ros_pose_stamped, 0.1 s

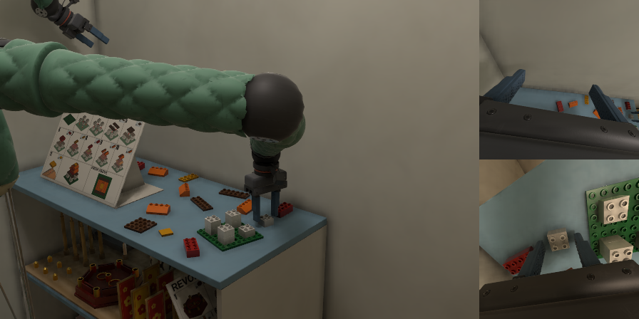R 694 -410 30, 0 0 -100, -98 21 0, 50. L 705 380 440, 75 -18 -64, -8 -98 18, 110. Base. Camera -312 -1281 643, 68 66 -32, 69 -72 -1
right_pose: {position: {x: 0.6942, y: -0.4103, z: 0.0304}, orientation: {x: 0.628, y: -0.778, z: -0.001, w: 0.002}}
right_gripper: {position: 0.0504}
left_pose: {position: {x: 0.7053, y: 0.3795, z: 0.4396}, orientation: {x: 0.905, y: 0.001, z: 0.415, w: 0.099}}
left_gripper: {position: 0.1100}
base: {forward: 0.0000, left: 0.0000, turn_left: 0.000}

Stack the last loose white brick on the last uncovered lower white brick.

right_pose: {position: {x: 0.6943, y: -0.4101, z: 0.0194}, orientation: {x: 0.628, y: -0.778, z: -0.001, w: 0.001}}
left_pose: {position: {x: 0.7052, y: 0.3795, z: 0.4396}, orientation: {x: 0.905, y: 0.001, z: 0.415, w: 0.099}}
base: {forward: 0.0001, left: 0.0000, turn_left: 0.000}
